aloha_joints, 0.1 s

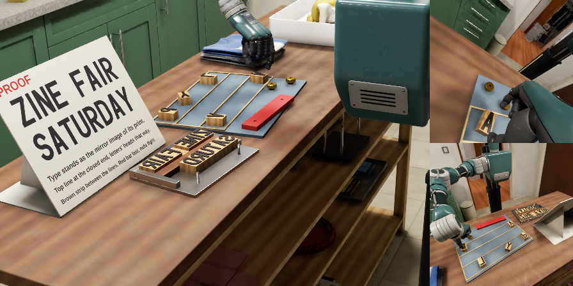R joints 95 49 -111 55 112 -114 -165, 508 -405 63, 0 1 -100, -98 18 0, 30, tips 15 16 124, 15 78 125, 6 43 74, -10 40 66, -21 39 60. Torso joints 670. Base. Camera -291 1236 664, 45 -79 -41, -88 -48 -5
[1.661, 0.855, -1.944, 0.963, 1.962, -1.982, -2.876, 0.31, 0.015, 0.016, 0.124, 0.015, 0.078, 0.125, 0.006, 0.043, 0.074, -0.010, 0.040, 0.066, -0.021, 0.039, 0.060, 0.670, 0.000, 0.000, 0.000]

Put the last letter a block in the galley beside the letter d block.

[1.652, 0.848, -1.946, 0.948, 1.942, -1.976, -2.907, 0.32, 0.015, 0.016, 0.124, 0.015, 0.079, 0.125, 0.006, 0.044, 0.074, -0.010, 0.040, 0.066, -0.021, 0.039, 0.060, 0.670, 0.000, 0.000, 0.000]
